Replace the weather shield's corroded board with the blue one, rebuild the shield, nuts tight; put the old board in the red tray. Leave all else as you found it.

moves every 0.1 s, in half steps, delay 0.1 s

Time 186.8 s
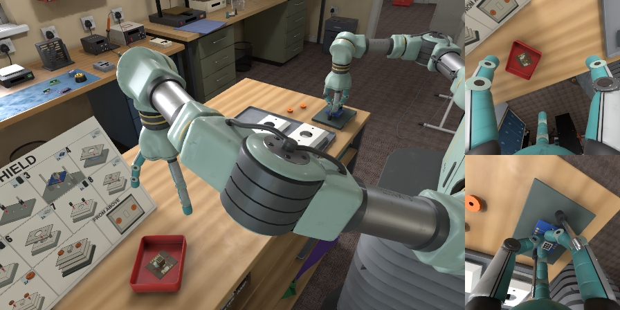C538 R592651510501600500574500432007t500495645i513505646m487507645e662594499 L466606366500600500554500584142t500582647i571459647m429459647e511557312

R505498494
R505498497
R506500500
R503500503
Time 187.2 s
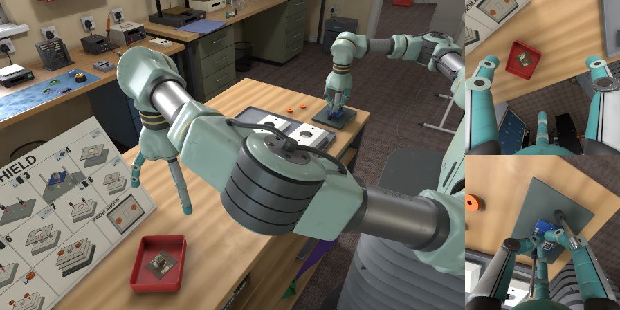C538 R593651510500600500574500432007t500495645i513505646m487507645e663594499 L466606366500600500554500584142t500582647i571459647m429459647e511557312

R500500503
R499500502
hold
R498498496
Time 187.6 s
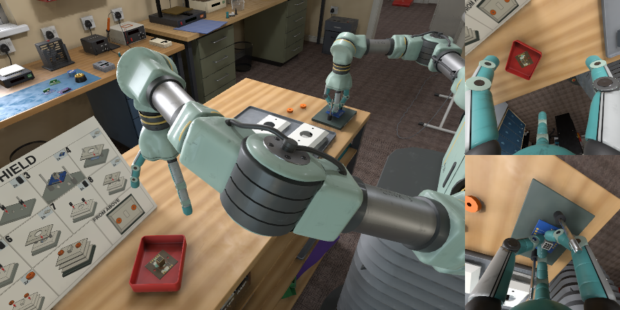C538 R593651511501600500574499432007t500495645i513506646m487507645e663594499 L466606366500600500554500584142t500582647i571459647m429459647e511557312

R500500494
R501502496
hold
hold
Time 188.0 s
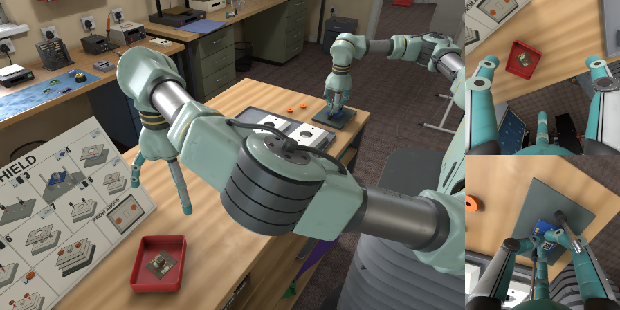C538 R593652510501600500574500432007t500495645i513506646m487507645e663594499 L466606366500600500554500584142t500582647i571459647m429459647e511557312

R501498498
hold
hold
Rt500502499i495499498m505497498
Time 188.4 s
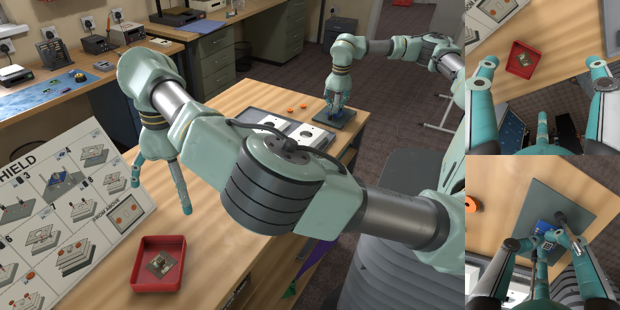C538 R593652510501600500574500432007t500495645i513506646m487507645e663594499 L466606366500600500554500584142t500582647i571459647m429459647e511557312

Rt500499500i499500500m501500500
Rt500498500i501501500m499501500
R503490497t500497500i503502500m498502500
R503472497t500497500i504502500m497502500
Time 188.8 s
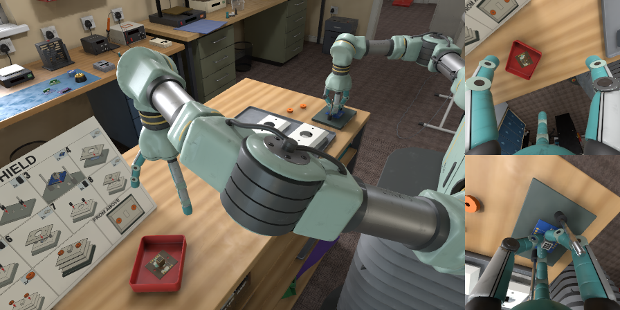C538 R593652510501600500574500432010t500493645i514506646m485508646e663594499 L466606366500600500554500584142t500582647i571459647m429459647e511557312

R503450497t500488501i507505500m493505500
R500430497t500480501i513509500m486508500
R500420497t500473501i518512500m480512501
R498414496t500472500i522514500m476514500
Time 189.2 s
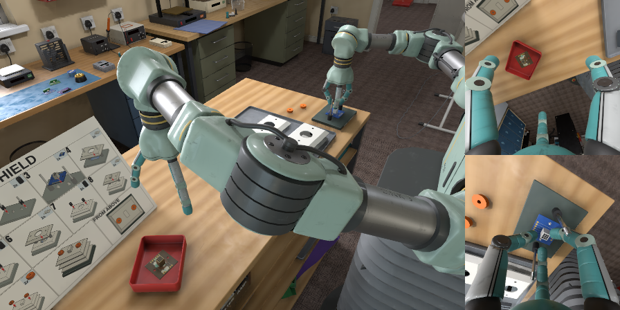C538 R593644510500600500574500432035t500478646i523512646m476514646e663591499 L466606366500600500554500584142t500582647i571459647m429459647e511557312

R492416493500496500500t500472500i524515500m475515500
R466430484500476500500t500472500i525515500m475515500
R434452475500454500500t500472500i525515500m475515500
R404474468500432500500t500476500i523514499m479512499
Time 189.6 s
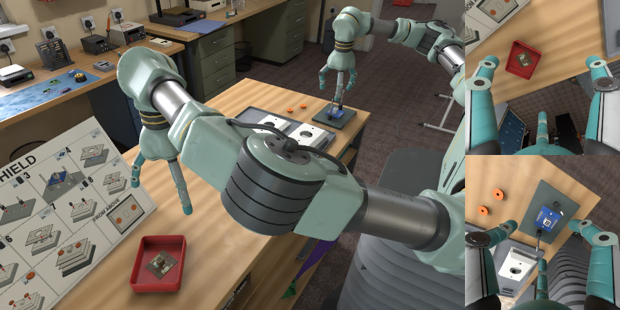C538 R590630509500600500579500438104t500442647i552530647m446531647e660585499 L466606366500600500554500584142t500582647i571459647m429459647e511557312

R389490463500422500500t500486500i514508499m487507499
R382502459500418500500t500490499
R382508459500418500500t500495500m499500500
R384516461500418500500
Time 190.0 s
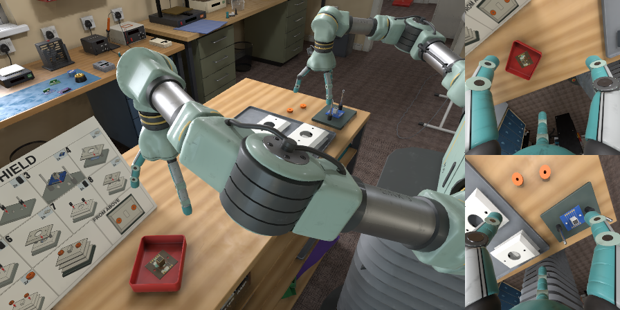C538 R567629502501600500599499487142t500420647i569540646m430541646e637580497 L466606366500600500554500584142t500582647i571459647m429459647e511557312

R385524462502418501500
R387534463500420503500
R388538462500422503500
R389542460499422502500
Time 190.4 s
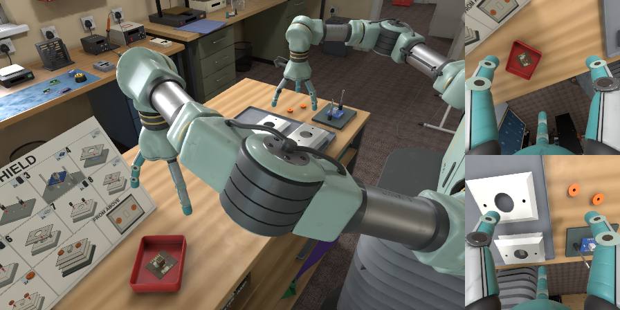C538 R547635495501600500593499536142t500419647i569540646m430540646e617581491 L466606366500600500554500584142t500582647i571459647m429459647e511557312

R392542460502424501500
R404544465502432501500
R424542472502444501500
R453536481500464503500
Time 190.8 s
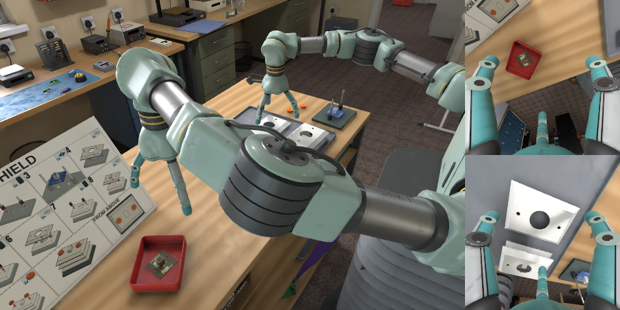C538 R531642489501600500573499569142t500419647i569540646m430540646e603583484 L465606366500600500554500584142t500582647i571459647m429459647e511556312

R479528490
R495516496
hold
R504500498500500500500
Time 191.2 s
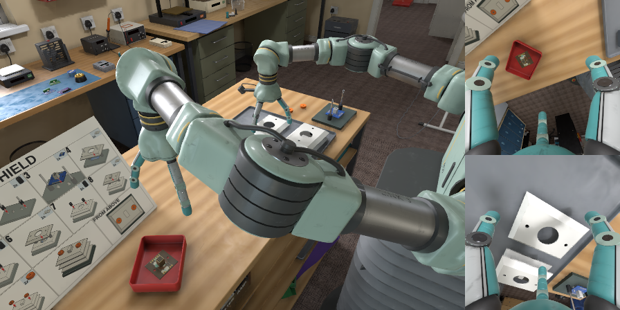C538 R526647488500600500564500576142t500419647i569540646m430540646e597586480 L466606366500600500554500584142t500582647i571459647m429459647e511556312

R504498498
hold
R503500500
R503514500
R504530501
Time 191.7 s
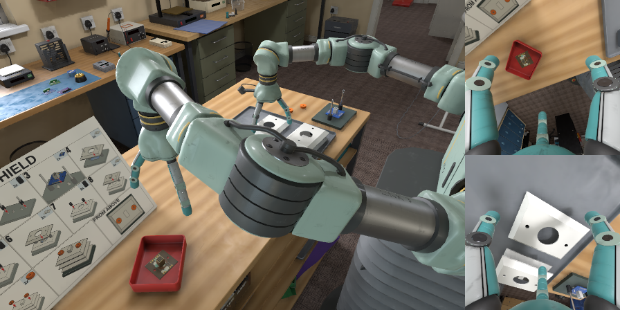C538 R526647488500600500564500577142t500419647i569540646m430540646e597586480 L466606366500600500554500584142t500582647i571459647m429459647e511556312

R506538500500498500500
R504534501
R503526500
R503520500
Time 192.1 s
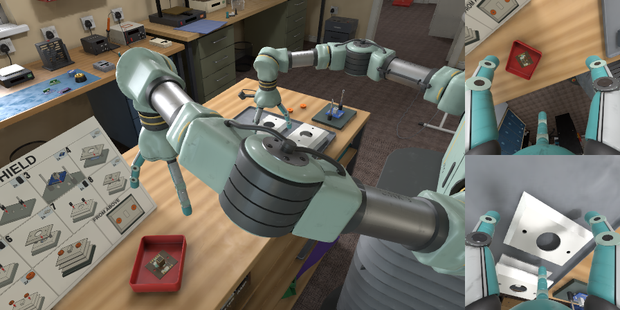C538 R526653488500600500564500577142t500419647i569540646m430540646e596590480 L466606366500600500554500584142t500582647i571459647m429459647e511557312

R504512498
R504506498
R504502498
R504502498
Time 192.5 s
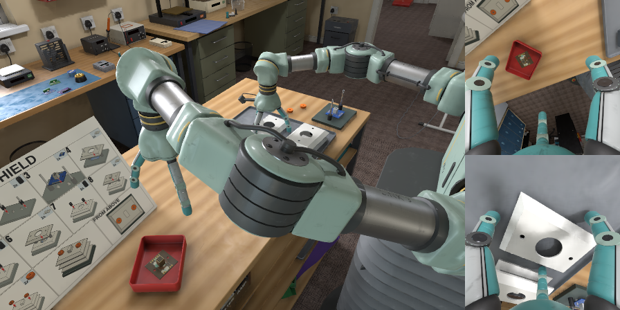C538 R526656488500600500564500577142t500419647i569540646m430540646e596592480 L466606366500600500554500584142t500582647i571459647m429459647e511556312

hold
hold
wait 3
R506496500
hold
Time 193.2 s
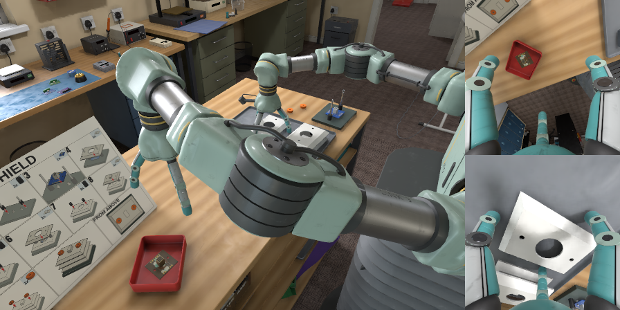C538 R526657488500600500564500577142t500419647i569540646m430540646e597592480 L466606366500600500554500584142t500582647i571459647m429459647e511556312

hold
hold
Rt500504500i496498500m504498500
Rt500505499i495497500m505497500
Rt500504500m505498500
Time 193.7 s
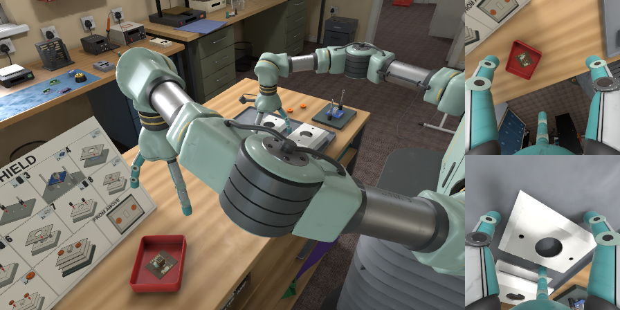C538 R527657488500600500564500577137t500423647i566538647m433538647e597592480 L466606366500600500554500584142t500582647i571459647m429459647e511556312

Rt500504500i496498500m504498500
Rt500503500i496498500m505498500
Rt500503500i496498500m504497500
Rt500503500i496498500m504497500
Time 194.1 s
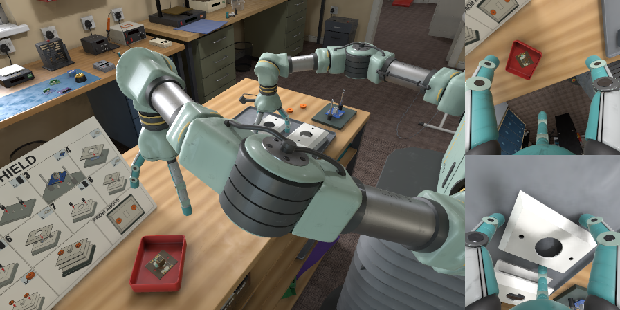C538 R527657488500600500564500577127t500427647i561535647m439535647e597592480 L466606366500600500554500584142t500582647i571459647m429459647e511556312

Rt500503500i496497500m504497500
Rt500503500i496497500m504498500
Rt500503500i499500500m501500500
Rt500504500i500501500m500501500
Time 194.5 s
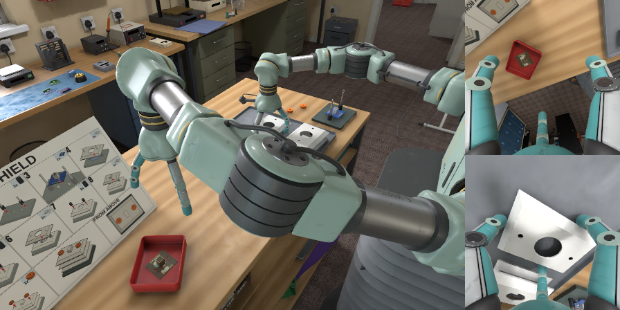C538 R527657488500600500564500577120t500430647i559533646m441533646e597592480 L466606366500600500554500584142t500582647i571459647m429459647e511556312

Rt500504500
Rt500499500i497499501m503499501
Rt500502500i492495501m508495501
Rt500504500i491495501m509495501
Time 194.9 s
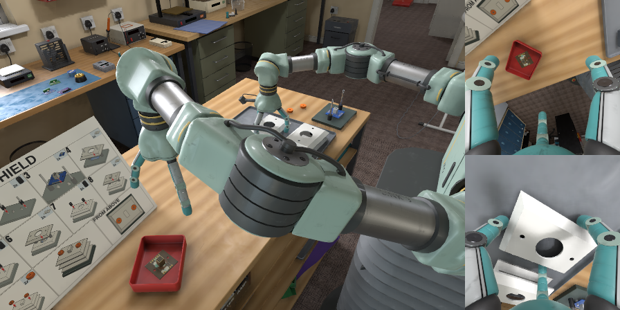C538 R527657488500600500564500577119t500432647i559533647m442533647e597592480 L466606366500600500554500584142t500582647i571459647m429459647e511556312

Rt500505501
hold
hold
R504474498
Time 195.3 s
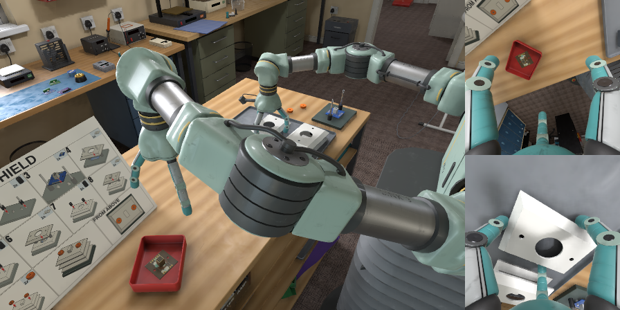C538 R526657488500600500564500577116t500434647i558532647m442532647e597592480 L466606366500600500554500584142t500582647i571459647m429459647e511556312

R506450500
R510424501
R520416504
R551420512
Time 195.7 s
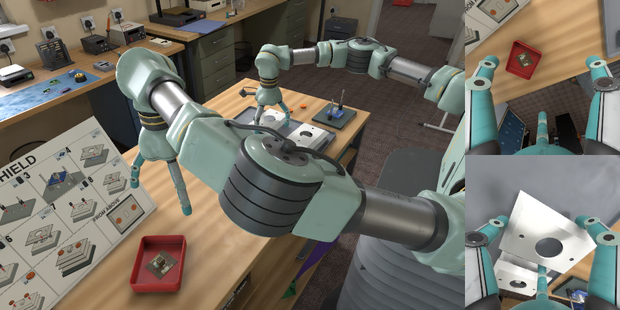C538 R528646488500600500564500577116t500434647i558532647m442532647e598585481 L466606366500600500554500584142t500582647i571459647m429459647e511556312

R584430522
R611440530
R623444532
R625448533
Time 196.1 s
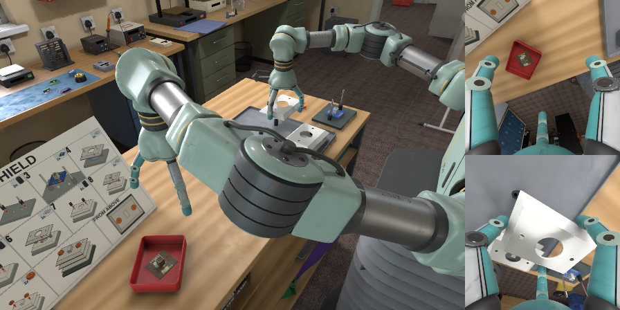C538 R541636492500600500564500577116t500434647i558532647m442532647e610580488 L466606366500600500554500584142t500582647i571459647m429459647e511556312

R625454533
R625464533t500503500i492498501m508498501e611494530
R627474533
R627484533
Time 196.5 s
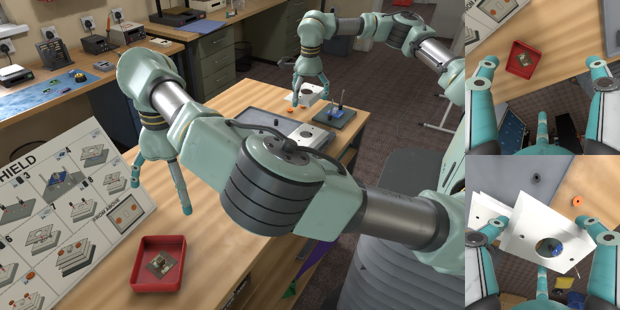C538 R566629499500600500564500577116t500434647i558532647m442532647e637576496 L466606366500600500554500584142t500582647i571459647m429459647e511557312

R625492533
R616498528
R601500523
R575502517
